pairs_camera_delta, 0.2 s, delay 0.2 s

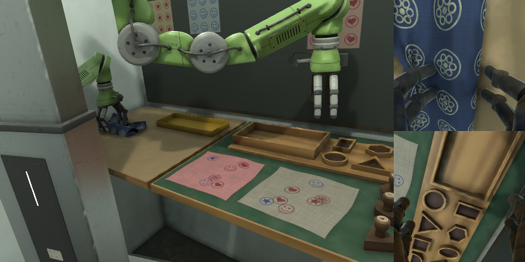R 342 -71 796, 10 93 35, 28 -37 89, 126, tips 18 -74 147, 18 74 147, -18 74 147, -18 -74 147. L -345 -23 1207, 10 93 35, -61 33 -72, 63, tips 19 39 147, 18 -39 146, -18 -39 146, -18 39 147. Base. Camera 398, -10 -93 -35

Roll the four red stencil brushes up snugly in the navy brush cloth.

R: position x=+0 y=+0 z=+0 middle middle_x=+0 middle_y=+0 middle_z=+0 ring ring_x=+0 ring_y=+0 ring_z=+0 | L: position x=+0 y=+10 z=+3 rotation rx=+0.2 ry=+0.0 rz=-0.1 grip=+1 thumb thumb_x=+0 thumb_y=-1 thumb_z=+0 index index_x=+0 index_y=-1 index_z=+0 middle middle_x=+0 middle_y=-1 middle_z=+0 ring ring_x=+0 ring_y=+1 ring_z=+0 | base forward=+0 left=+0 turn_left=+0.0
